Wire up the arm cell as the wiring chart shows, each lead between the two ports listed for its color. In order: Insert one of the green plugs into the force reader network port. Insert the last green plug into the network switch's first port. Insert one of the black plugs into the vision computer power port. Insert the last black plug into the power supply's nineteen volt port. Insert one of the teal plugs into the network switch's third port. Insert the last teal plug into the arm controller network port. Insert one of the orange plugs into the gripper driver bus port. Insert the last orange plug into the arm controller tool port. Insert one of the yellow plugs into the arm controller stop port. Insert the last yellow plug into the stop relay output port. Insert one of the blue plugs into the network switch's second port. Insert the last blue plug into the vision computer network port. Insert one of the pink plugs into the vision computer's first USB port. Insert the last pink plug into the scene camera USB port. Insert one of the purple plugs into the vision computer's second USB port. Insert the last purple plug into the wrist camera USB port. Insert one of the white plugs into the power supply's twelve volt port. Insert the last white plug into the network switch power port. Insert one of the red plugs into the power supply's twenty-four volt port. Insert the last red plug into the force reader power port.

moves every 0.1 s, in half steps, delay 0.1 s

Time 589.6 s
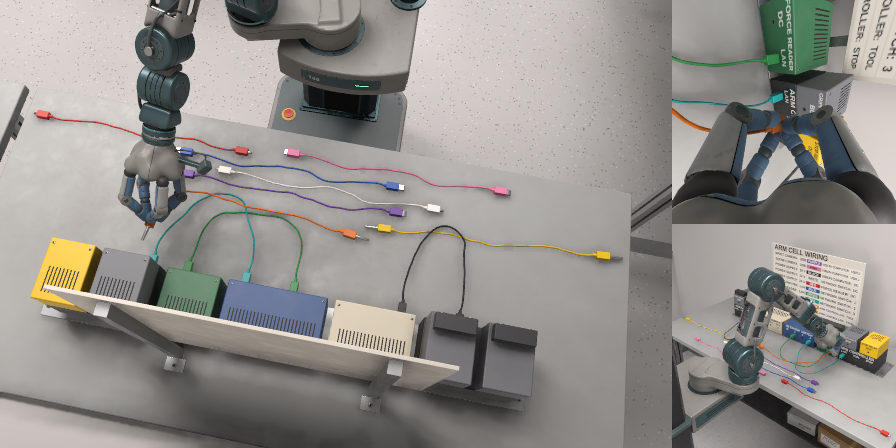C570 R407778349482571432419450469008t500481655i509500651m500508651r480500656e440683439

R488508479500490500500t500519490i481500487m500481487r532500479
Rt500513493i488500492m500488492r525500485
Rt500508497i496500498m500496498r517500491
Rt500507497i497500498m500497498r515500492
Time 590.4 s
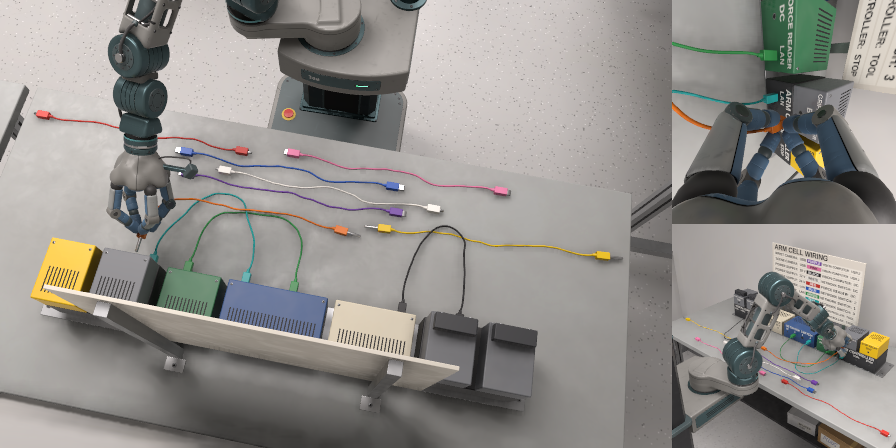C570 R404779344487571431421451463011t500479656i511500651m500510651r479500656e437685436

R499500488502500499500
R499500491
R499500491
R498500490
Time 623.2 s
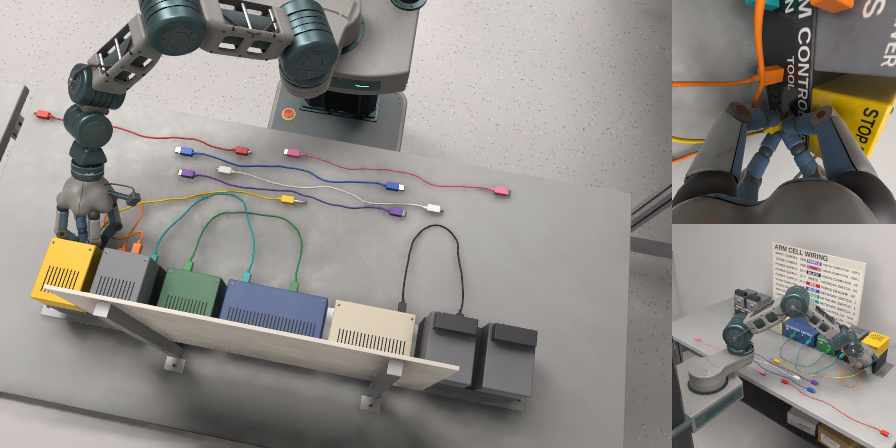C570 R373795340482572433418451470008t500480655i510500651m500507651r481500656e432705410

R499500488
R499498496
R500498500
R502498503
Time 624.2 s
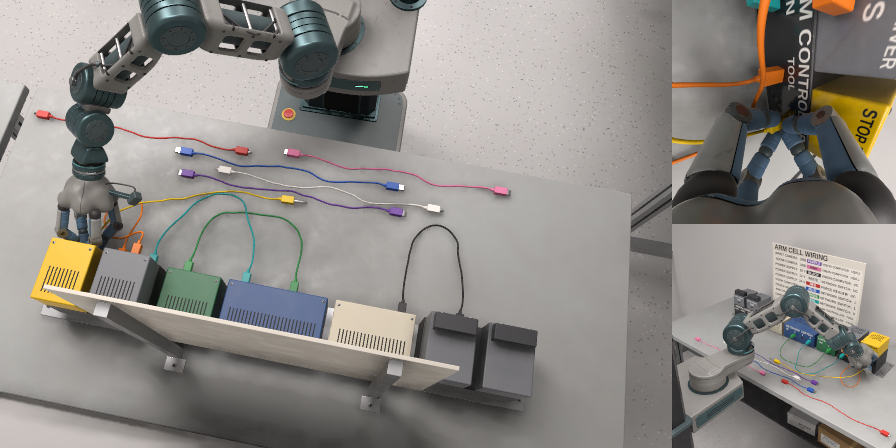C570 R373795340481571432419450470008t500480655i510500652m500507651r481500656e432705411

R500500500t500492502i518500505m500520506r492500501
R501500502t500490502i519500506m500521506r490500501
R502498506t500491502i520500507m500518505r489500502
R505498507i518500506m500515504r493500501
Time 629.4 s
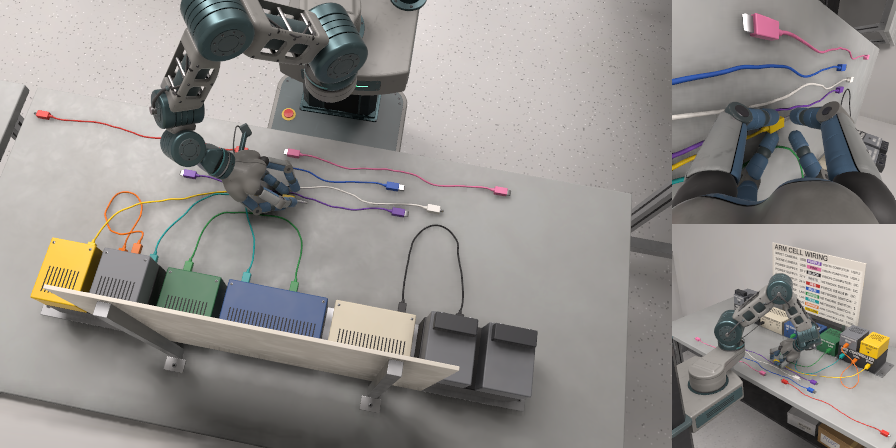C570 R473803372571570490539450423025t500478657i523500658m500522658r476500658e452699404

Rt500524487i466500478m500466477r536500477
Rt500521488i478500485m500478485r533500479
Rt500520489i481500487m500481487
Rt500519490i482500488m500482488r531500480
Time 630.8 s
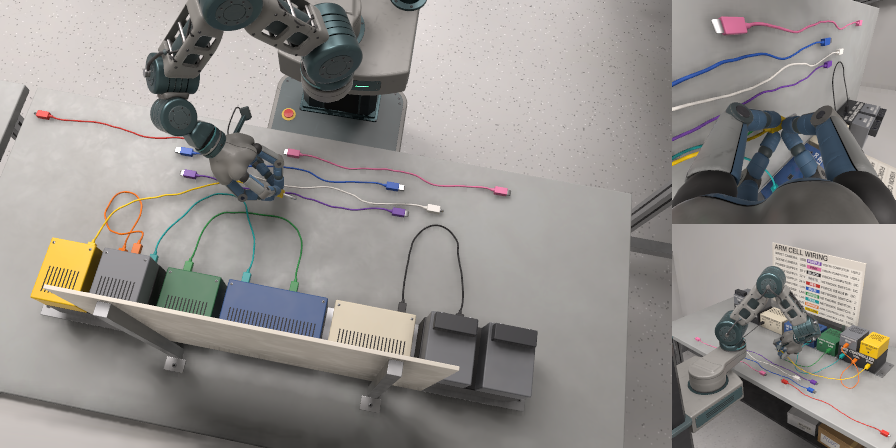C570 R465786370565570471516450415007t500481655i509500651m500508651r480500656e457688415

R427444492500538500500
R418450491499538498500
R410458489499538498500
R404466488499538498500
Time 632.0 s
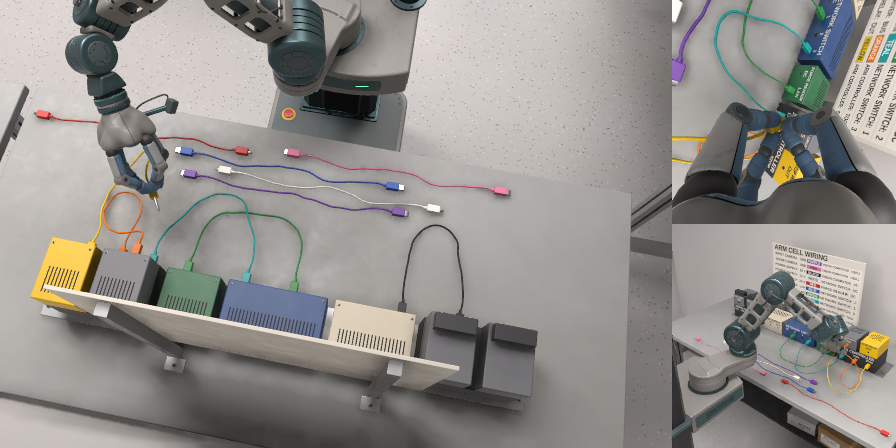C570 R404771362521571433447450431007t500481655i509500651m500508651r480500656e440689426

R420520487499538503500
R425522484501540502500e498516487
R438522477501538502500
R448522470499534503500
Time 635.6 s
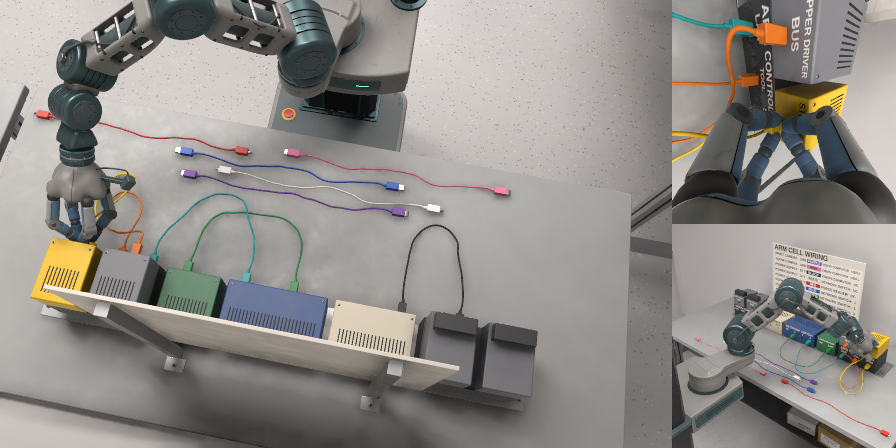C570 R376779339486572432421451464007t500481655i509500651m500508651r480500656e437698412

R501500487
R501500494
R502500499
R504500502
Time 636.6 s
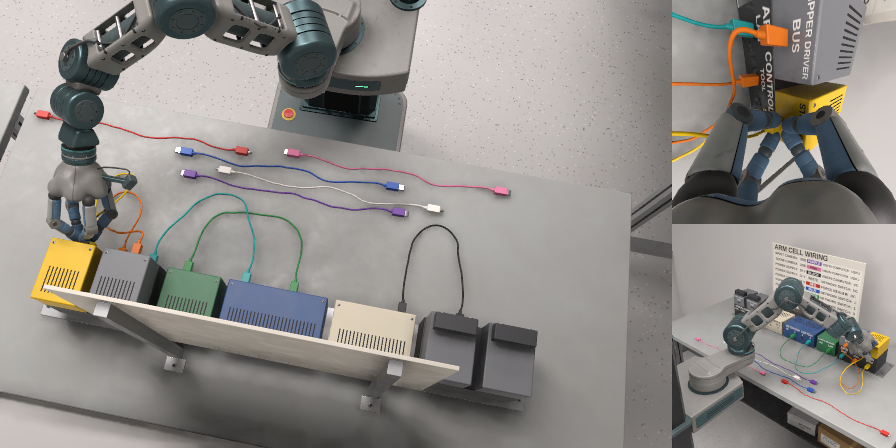C570 R377779340486571431421450464007t500482655i510500651m500508651r479500657e437697413

R502500499t500498500i502500500m500502500r498500500
Rt500496500i504500500m500504500r497500500
R501502502t500493500i509500501m500510501r495500499
R502502506t500491502i512500504m500513504r494500500
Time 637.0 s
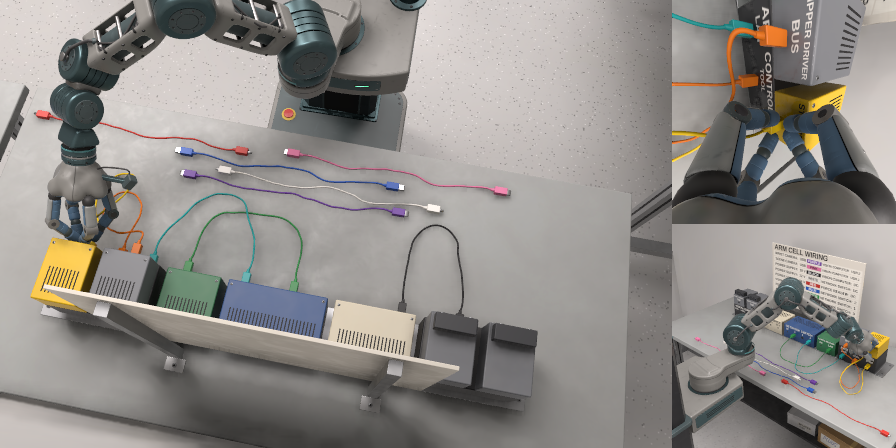C570 R377779340486571431421450464018t500477655i514500652m500513652r474500657e437697413

R504500512t500494502i515500505m500514504r494500500
R503496518500502500500i516500505m500514504r497500500
R505486525500510500500i514500504m500511503r500500501
R511476534500518500500m500505501r501500500
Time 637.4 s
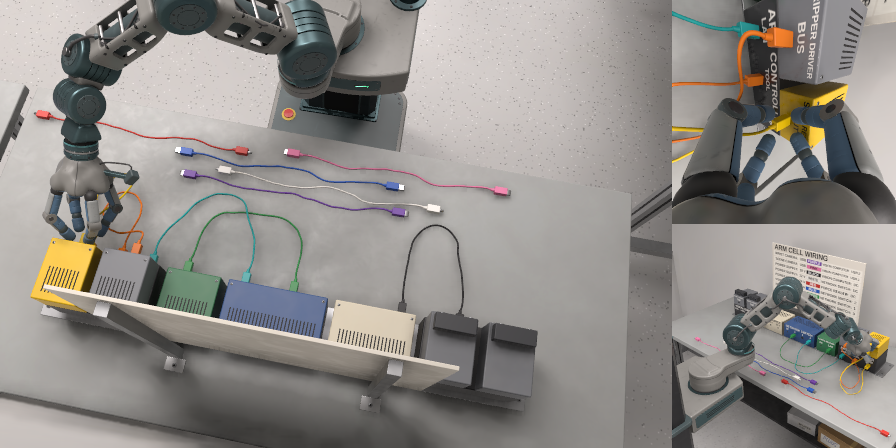C570 R378778344484571431420450467039t500471657i531500657m500529657r469500657e440695415

R520470542500526500500i500500501m500501501
R527476549502532499500i497500499
R534486549500536500500i496500499
R540494548500538500500
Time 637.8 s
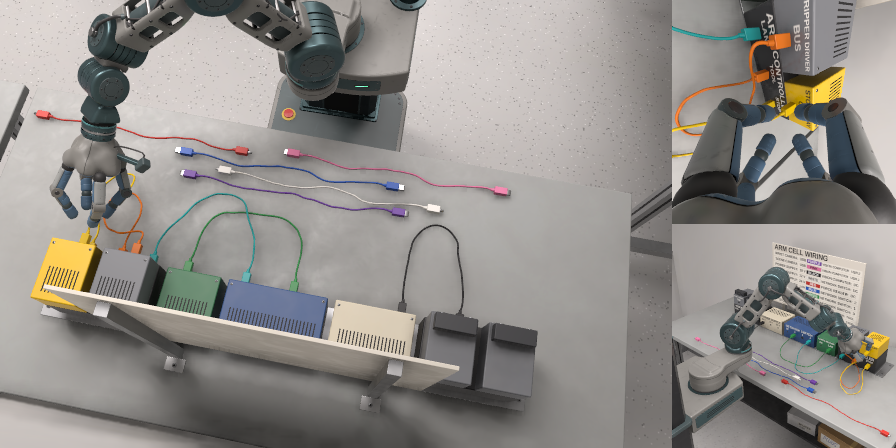C570 R383773354469571436415450486040t500471657i531500658m500530658r470500657e455686418

R547504547500538500500
R550510548500538500500
R555514547502538499500
R557516548502538499500
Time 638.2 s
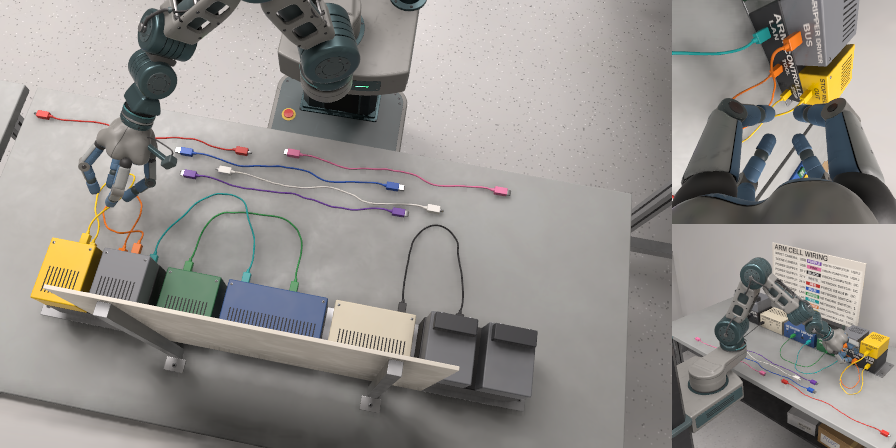C570 R393775365453570447414450510040t500471657i530500657m500530658r471500657e473681419

R563520549500540500500
R567522551501540502500
R567520551501538502500
R566520549502538499500e573504500
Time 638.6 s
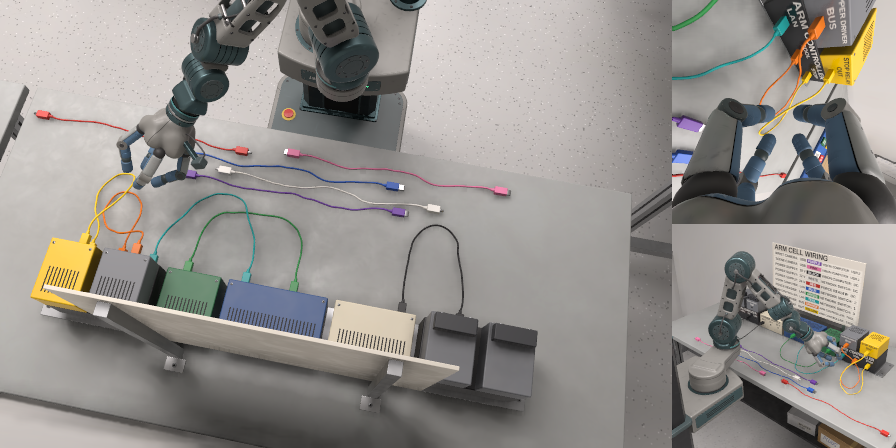C570 R407779376439570462421449534040t500471657i530500657m500530658r471500657e489678420

R563522549502540499500e573506500
R565520548501540502500e563510496
R555518545501540502500e551510494
R550518541503540501500e543514488
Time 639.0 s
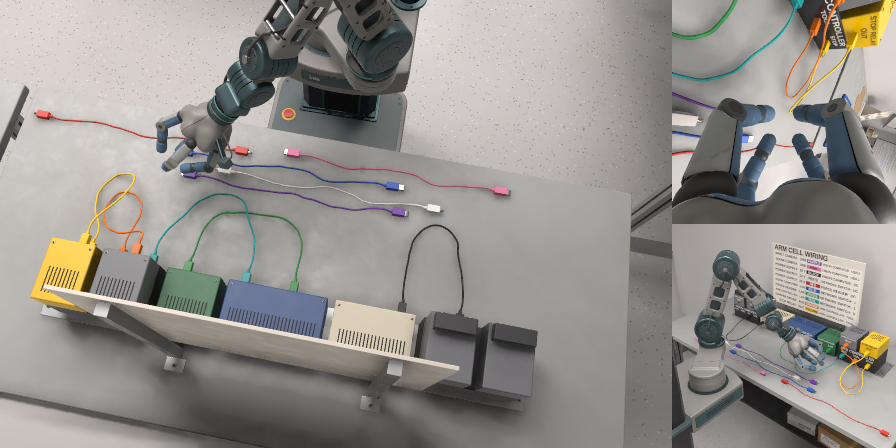C570 R420783387431570481434450556040t500471657i530500657m500530658r471500657e502680420

R545520537503540501500
R536524534501540502500
R519530528501536502500
R508536522501532502500e490530458
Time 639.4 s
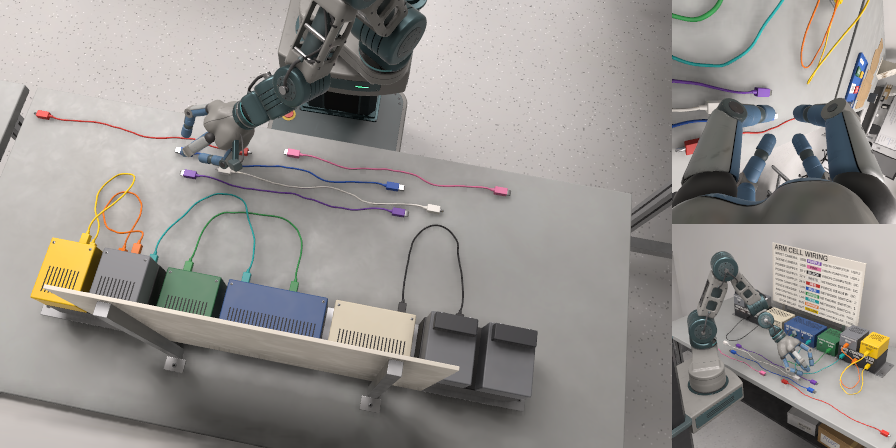C570 R427788395428569501452449571040t500471657i530500657m500530658r471500657e505684414

R494540516500528500500
R486536512500520500500
R489522505500510500500
R497508502
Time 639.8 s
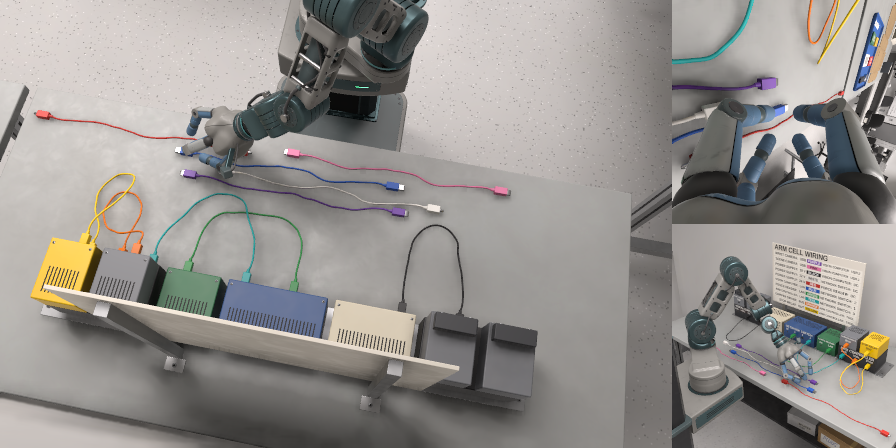C570 R425795398429569512463449578040t500471657i530500657m500530658r471500657e501689407

hold
hold
R488506501502500499500
R480510502
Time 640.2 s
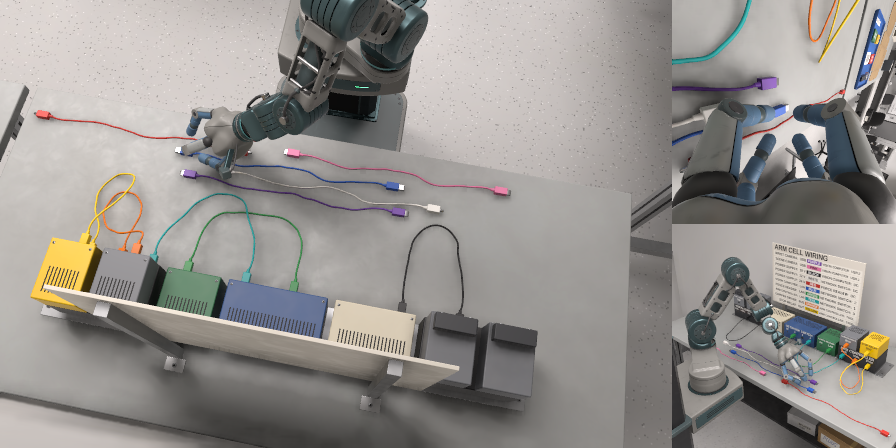C570 R425796398429569512463449578040t500471657i530500657m500530658r471500657e500690406

R471516503
R467520506
R472522505
R478522503
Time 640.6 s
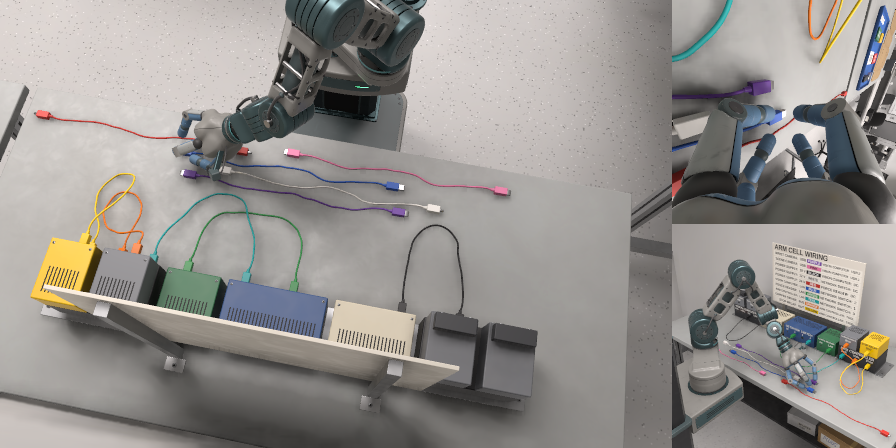C570 R418800399429570513463449578040t500471657i530500657m500530658r471500657e493693404

R487518502
R494514502
R498508501
hold
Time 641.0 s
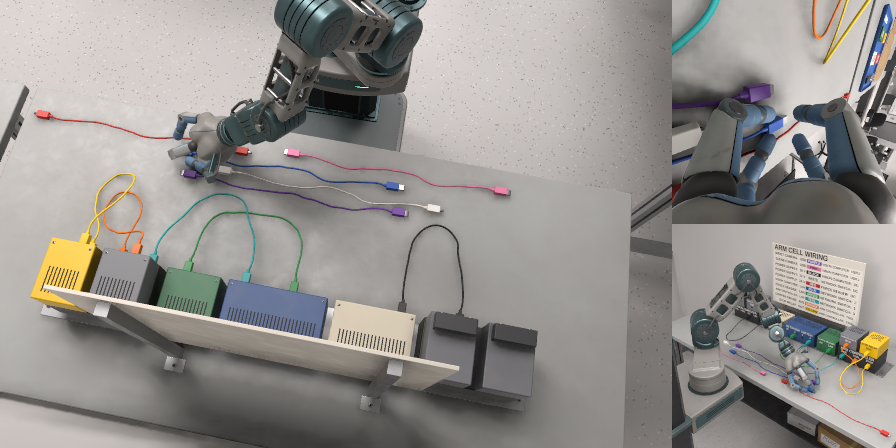C570 R417803399429569512463449578039t500472657i530500657m500530658r472500657e490695403

Rt500498501r499500501
Rt500503501i495500500m500495500r508500501
Rr503500501
Rt500504500i495500500m500495500r504500500
Rt500505500i495500500m500495500r504500500
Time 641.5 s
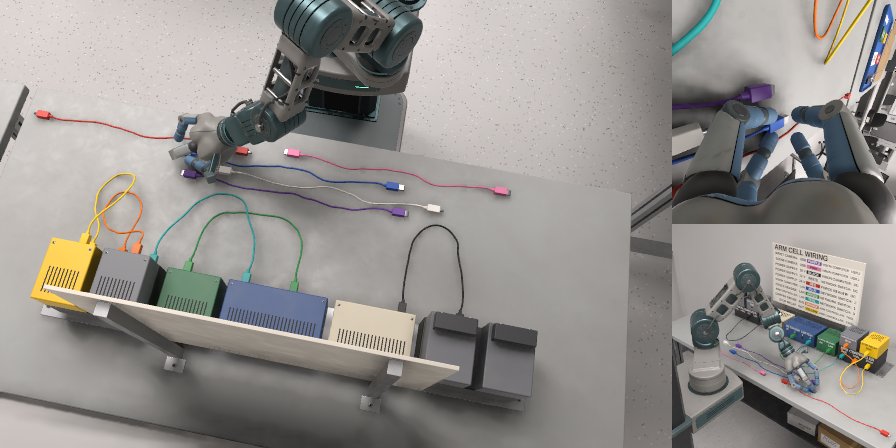C570 R417803399429570512463449578031t500476657i526500657m500525658r476500657e490695403

Rt500502500i498500500m500498500r501500500
Rt500507497i489500495m500488495r512500495
Rt500513493i480500489m500479489r522500488
Rt500515492i478500487m500477487r525500486
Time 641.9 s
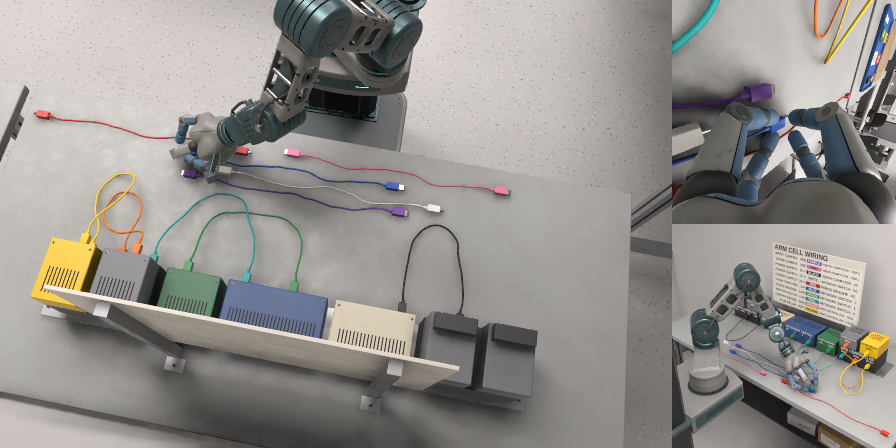C570 R417803400429570512463449578016t500479656i515500653m500514654r479500657e490695403

Rt500515492i484500491r524500487
Rm500489494r524500487
Rt500516492i488500493m500488493r525500486
Ri487500492r526500485
hold
R500492500500498500500t500519490i483500489m500483489r530500481
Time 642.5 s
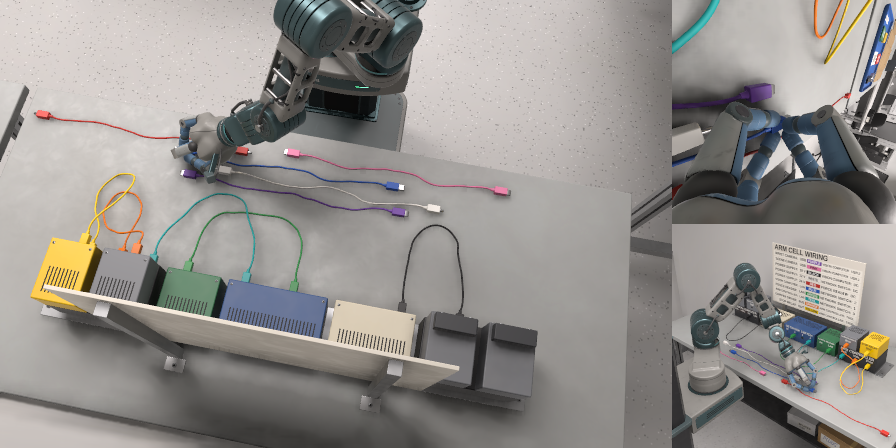C570 R417803399429570512463449578010t500480656i510500651m500509651r480500656e490695403

R502478499500492500500t500520489i481500488m500482487r532500480
R504460495500484500500t500521489i481500487m500481487r533500479
R509446489500478500500t500521488i480500486m500481486r533500478
R515436483499472498500t500523486i477500483m500478483r536500475
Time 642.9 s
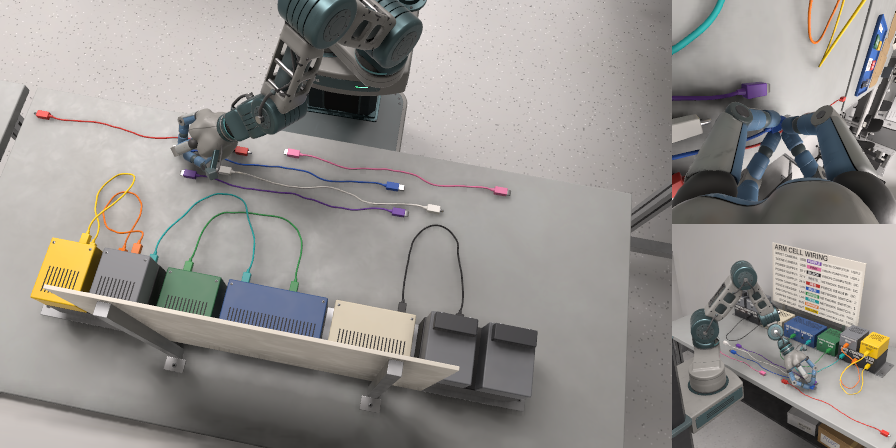C570 R417797398428569506457449574009t500480656i509500651m500508651r480500656e495688409

R523426474499468498500
R529424465500466500500
R535428459500464500500
R540434453501464497500
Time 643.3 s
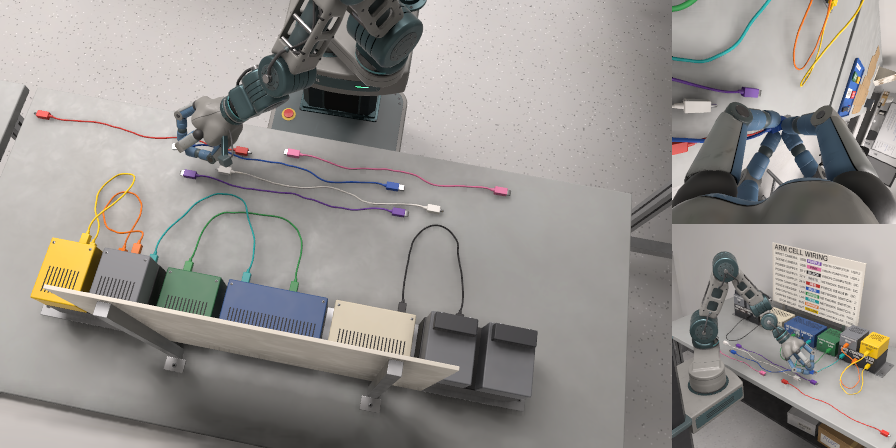C570 R423781392429570489440449562009t500481655i509500651m500508651r480500656e509679423

R543438446501464497500
R548448440499462498500
R553458436499462498500
R555470435499464498500
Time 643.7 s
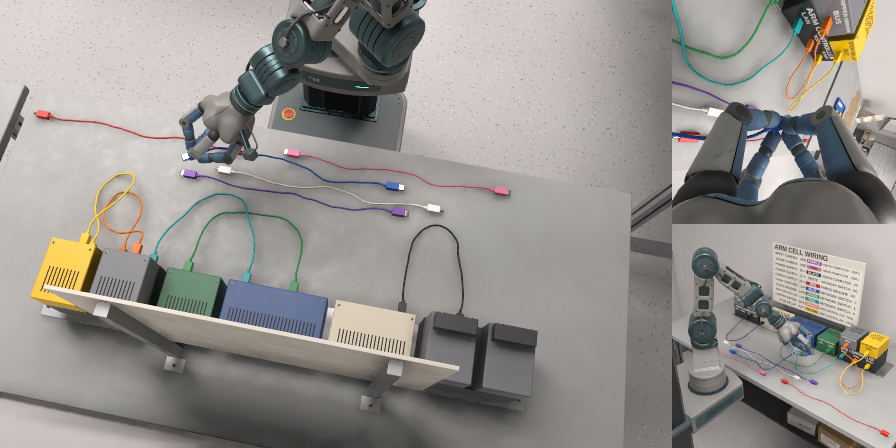C570 R433769379435570470425450543009t500481655i509500651m500508651r480500656e520677432

R557482431499464498500
R558498429500464500500
R559512427500464500500
R557526431499464498500
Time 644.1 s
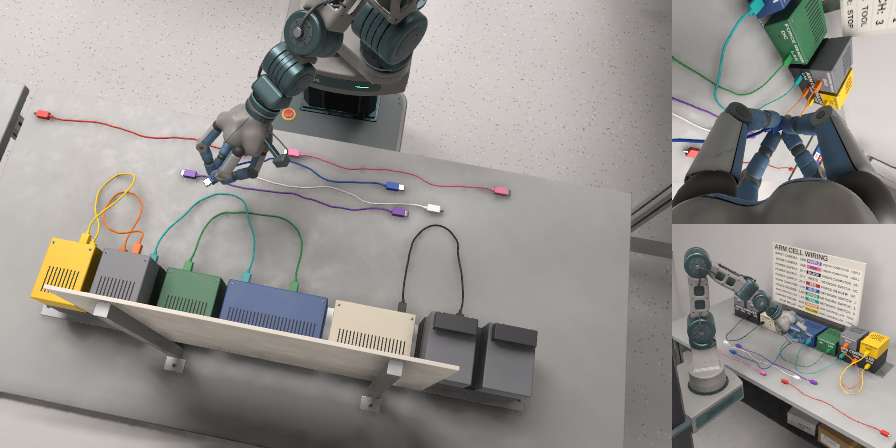C570 R446766364446571454416450521009t500481655i509500651m500508651r480500656e522677433

R553538436499464498500
R549550441499462498500
R546560444501462497500
R542566444501464497500
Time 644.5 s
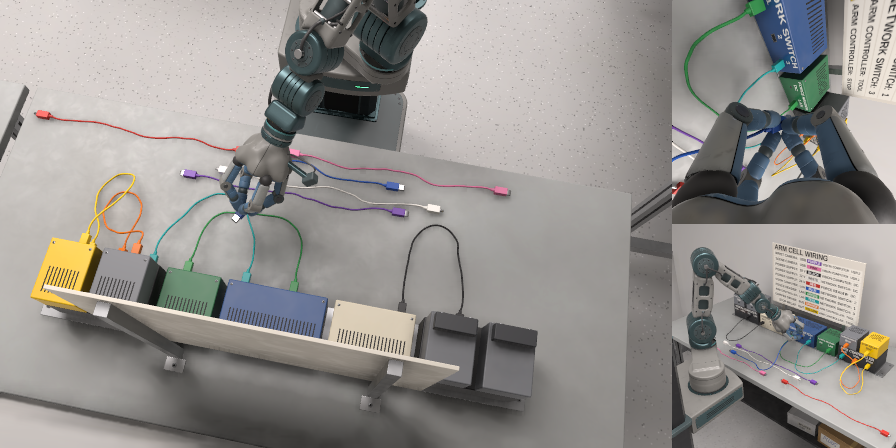C570 R458775350461571441413451498009t500481655i509500651m500508651r480500656e515678425

R537568445500464500500
R530566445500466500500
R521558446499468498500
R514546449499472498500
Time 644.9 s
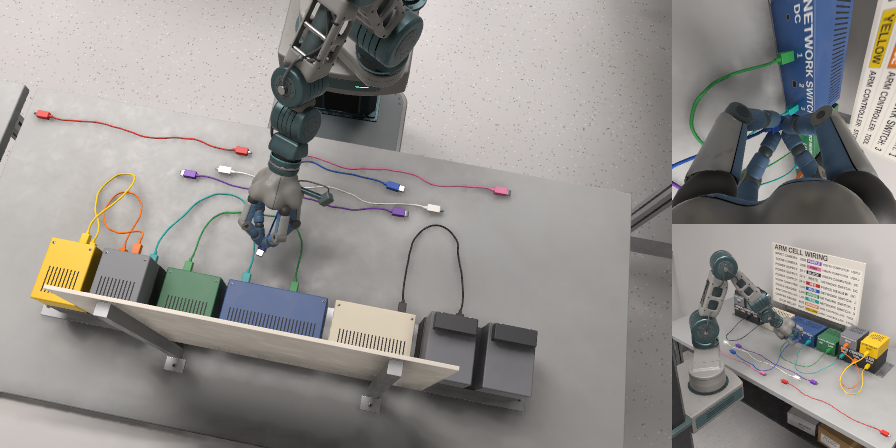C570 R466789337477572434416451475009t500481655i509500651m500508651r480500656e501684411

R504530456499478498500e475542474
R498516470499486498500
R500506490
hold
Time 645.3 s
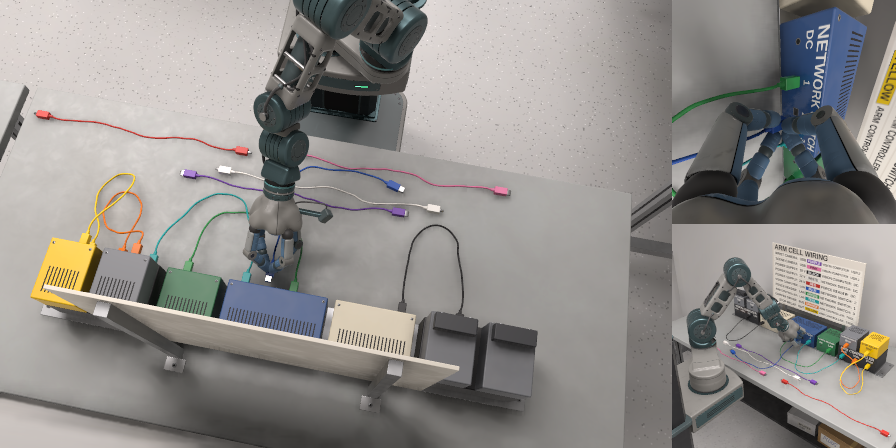C570 R468795329488571431420451464009t500481655i509500651m500508651r480500656e497690407

hold
hold
hold
R502500496501502502500
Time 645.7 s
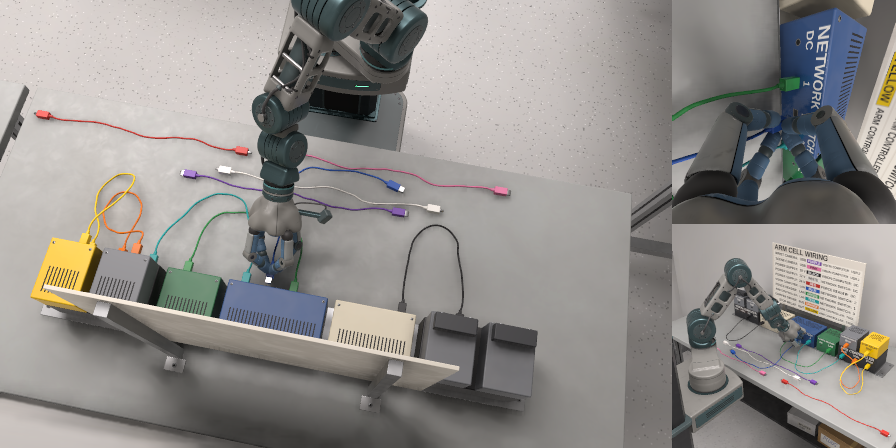C570 R467795329488571431420451464009t500481655i509500651m500508651r480500656e497690407

R506500491502502503500
R505498489
R499500491t500522487r537500474
R497500492
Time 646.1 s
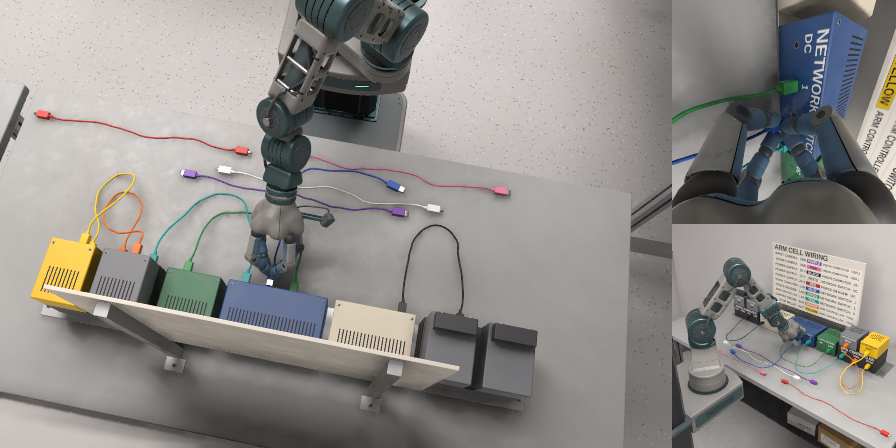C570 R468795327486572432421451464009t500481655i509500651m500508651r480500656e499690406

R499500491
R499500491
R499500491
R499500491
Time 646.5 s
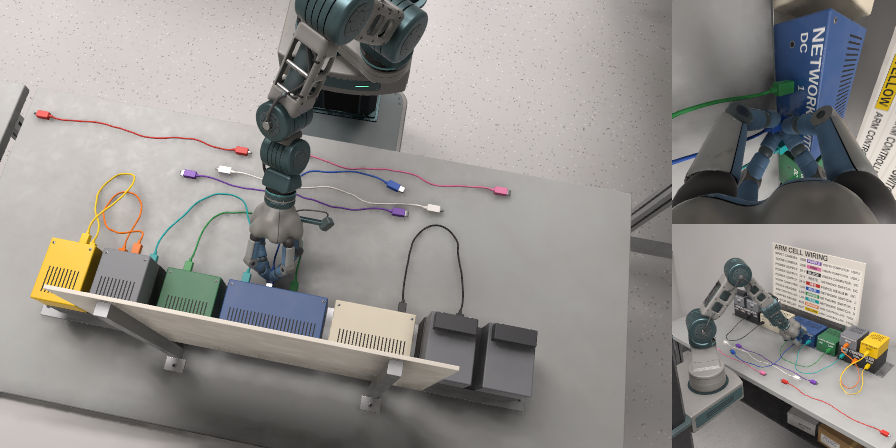C570 R467795325486572432421451464009t500481655i509500651m500508651r480500656e498691405

R499500491
hold
hold
hold
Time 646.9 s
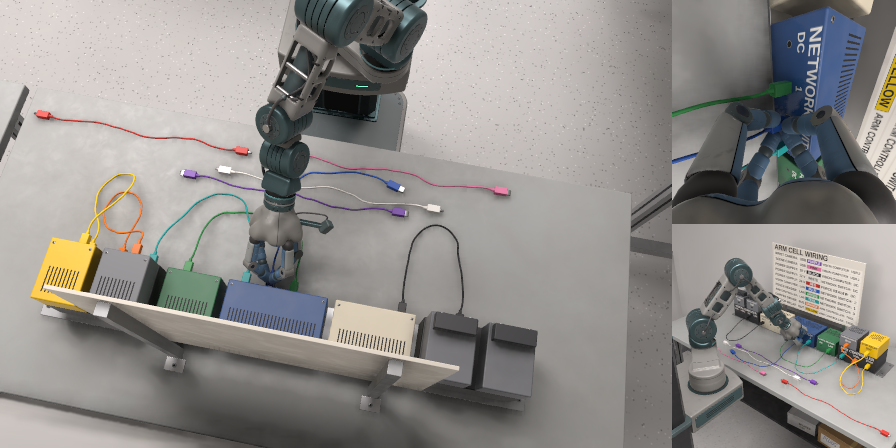C570 R467795324486572432421451464009t500481655i509500651m500508651r480500656e498691405

R498500490
R497500485
R496502483
R495500482
R494500477
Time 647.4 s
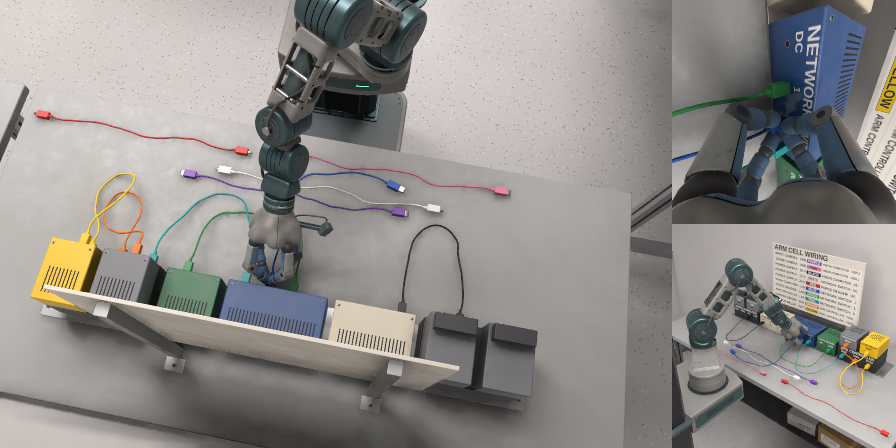C570 R467796323486573433420451464009t500481655i509500651m500508651r481500656e498691403

R495500475
R496502481
hold
R498500490
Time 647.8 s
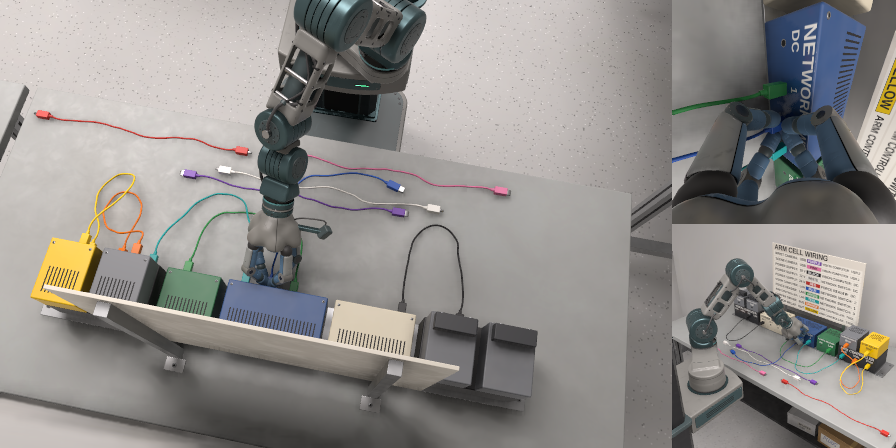C570 R467796322486573433420452464009t500480655i509500651m500508651r481500656e498692403

R499498496
R500498500
R501498504
hold
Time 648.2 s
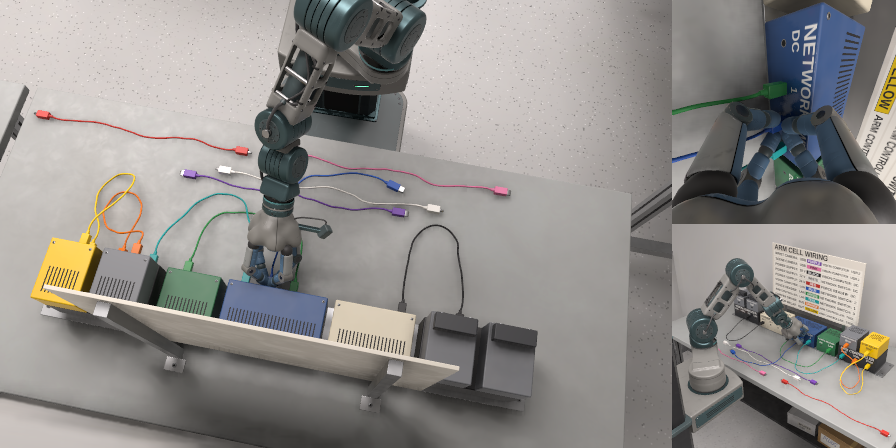C570 R467795322486572432421451464009t500480655i509500651m500508651r481500656e498691403

hold
R500500500t500518491i483500488m500483488r528500483
R499502498t500506497i494500496m500494496r510500495
Rt500499500i501500500m500501500r499500500
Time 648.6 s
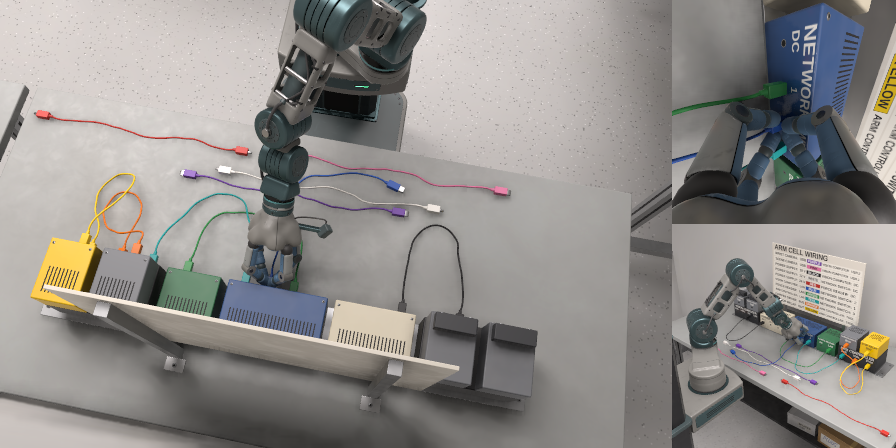C570 R467795322486572432421451464010t500480655i510500651m500509651r480500656e498691403

Rt500497500i503500500m500503500r497500500
R499500503t500496500i504500500m500504500r496500500
R500502507t500493501i511500503m500511503r494500500
R502502513t500492501i513500504m500514504r493500500
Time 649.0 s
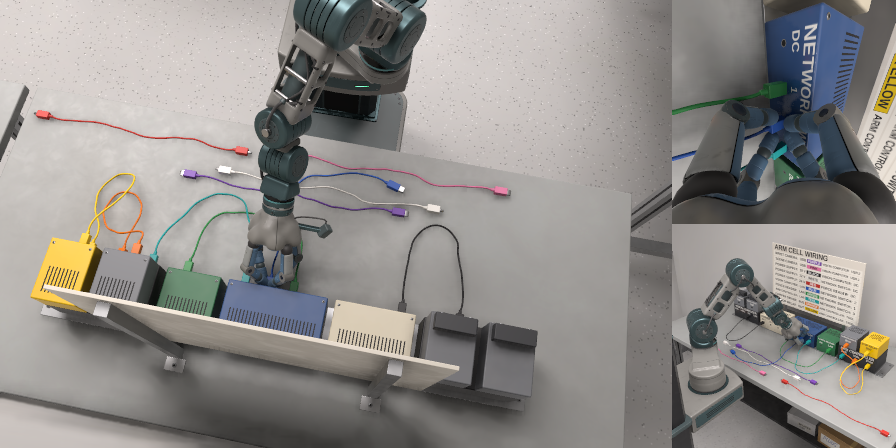C570 R467796323486572432421451464021t500475656i515500652m500514652r475500657e498691403

R504496519i512500505m500513505r495500501
R507484527500492500500t500499501i508500503m500509503
R511472536500484500500i505500502m500505502
R517466546500476500500i503500501m500503501
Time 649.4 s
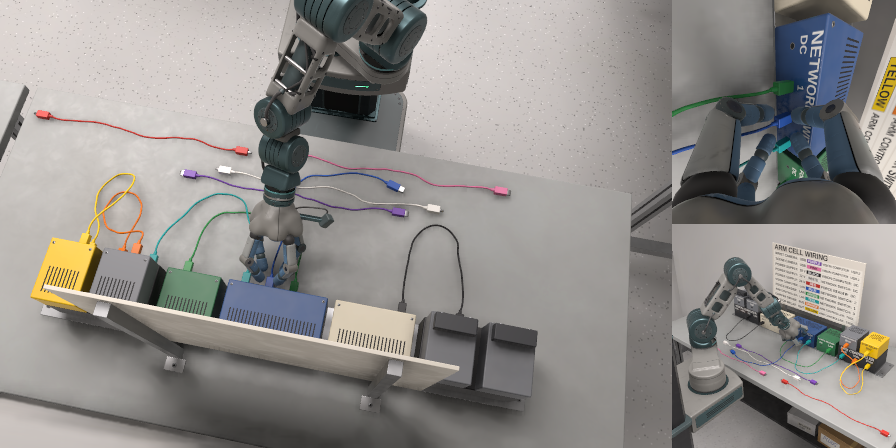C570 R468792329490572431423450460038t500470657i527500657m500527657r470500657e498688408

R526466552500470500500i502500501
R534472552500466500500
R539480553499464498500
R545486554499462498500
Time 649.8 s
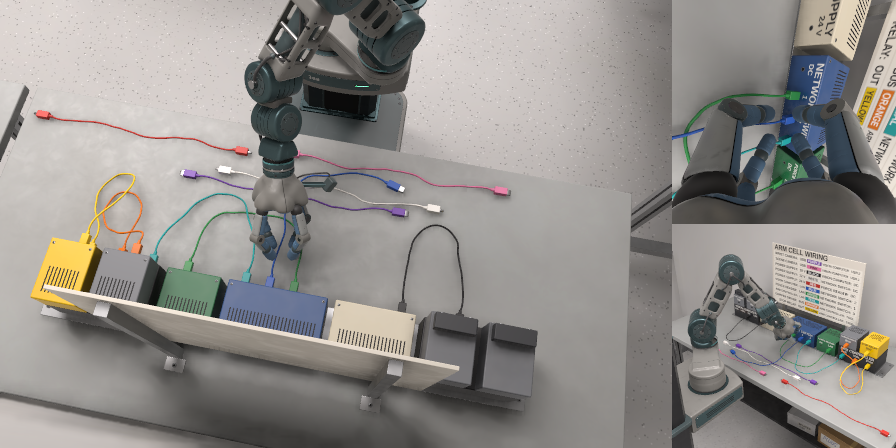C570 R476786340506572430435450443039t500471657i529500657m500529657r470500657e498684417

R550490555499462498500
R554496557499462498500
R559498561499462498500
R563498563501462497500e510500529
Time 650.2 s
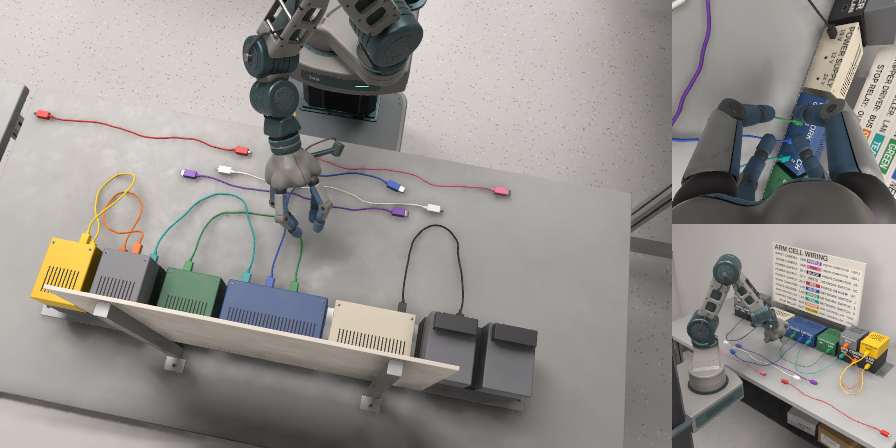C570 R488785353525571434452450428039t500471657i529500657m500529657r470500657e498682423

R567498565501462497500e517504535
R567500568499462498500e513504533
R562504569499464498500
R560506566501462497500
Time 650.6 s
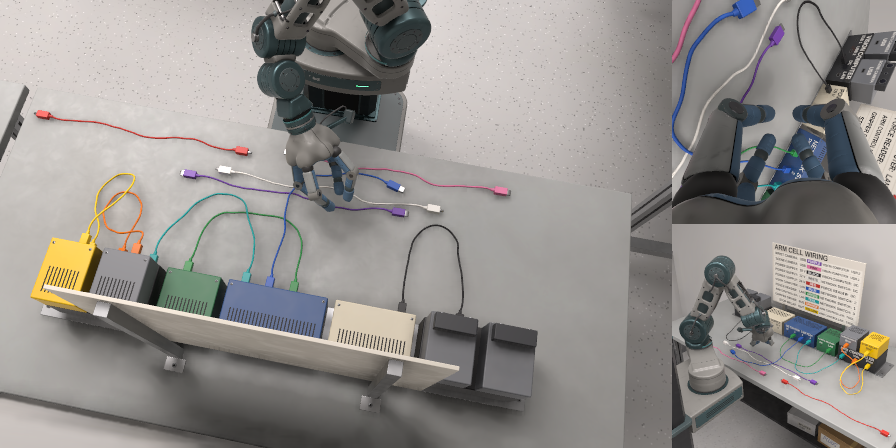C570 R502785367542570442473449418039t500471657i529500657m500529657r470500657e501683430

R558508562502462499500
R555512559502462499500
R552518554502464499500
R550526541501466497500
